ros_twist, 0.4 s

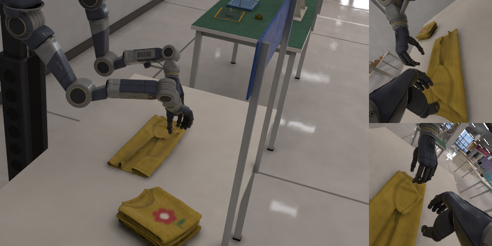R 574 29 89, -1 0 -100, 19 98 0, 44, tips 15 17 124, 21 76 125, 4 76 125, -13 77 122, -28 78 109. L 482 169 71, 3 -2 -100, -56 83 -3, 44, tips 15 -17 124, 21 -77 126, 4 -76 126, -13 -77 121, -27 -79 109. Base. Camera 1145 -1489 1051, -29 82 -50, 91 39 11

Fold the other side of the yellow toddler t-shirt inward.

right_twist: {linear: {x: 0.000, y: 0.187, z: -0.038}, angular: {x: 0.00, y: -0.02, z: 0.20}}
right_gripper: {position: 0.044}
right_thumb: {thumb_x: 0.000, thumb_y: 0.000, thumb_z: 0.000}
right_index: {index_x: 0.000, index_y: 0.000, index_z: 0.000}
right_middle: {middle_x: 0.000, middle_y: 0.000, middle_z: 0.000}
right_ring: {ring_x: 0.000, ring_y: 0.000, ring_z: 0.000}
right_little: {little_x: 0.000, little_y: 0.000, little_z: 0.000}
left_twist: {linear: {x: -0.044, y: 0.010, z: -0.031}, angular: {x: 0.04, y: 0.03, z: -0.51}}
left_gripper: {position: 0.045}
left_thumb: {thumb_x: 0.000, thumb_y: 0.000, thumb_z: 0.000}
left_index: {index_x: 0.000, index_y: 0.000, index_z: 0.000}
left_middle: {middle_x: 0.000, middle_y: 0.000, middle_z: 0.000}
left_ring: {ring_x: 0.000, ring_y: 0.000, ring_z: 0.000}
left_little: {little_x: 0.000, little_y: 0.000, little_z: 0.000}
cmd_vel: {linear: {x: 0.000, y: 0.000}, angular: {z: 0.000}}
